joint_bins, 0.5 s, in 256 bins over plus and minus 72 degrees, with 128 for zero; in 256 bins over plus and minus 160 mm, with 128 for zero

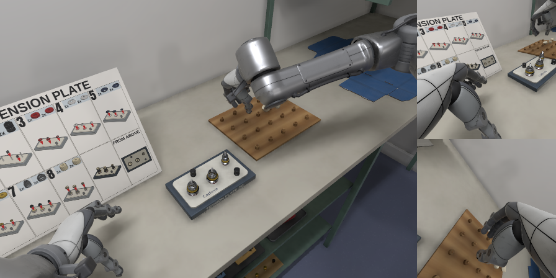R joints 66 72 -70 124 46 -89 71, 625 -341 117, -8 -33 -94, 99 -14 -3, 34, tips 14 26 135, 25 75 135, 6 76 135, -11 44 71. L joints 62 75 -72 117 -106 26 -134, 532 127 78, -6 -45 -89, -91 40 -15, 104, tips 9 10 133, 25 -112 135, 6 -113 135, -11 -113 131. Torso joints 681. Base. Camera 189 160 601, 56 -47 -68, -67 -74 -4

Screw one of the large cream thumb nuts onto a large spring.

133 124 121 109 126 115 134 83 128 128 128 128 128 128 128 128 128 128 128 128 129 129 128 128 130 129 128 255 128 128 128 128 128 128 128 128 128 128 128 128 123 128 128 128
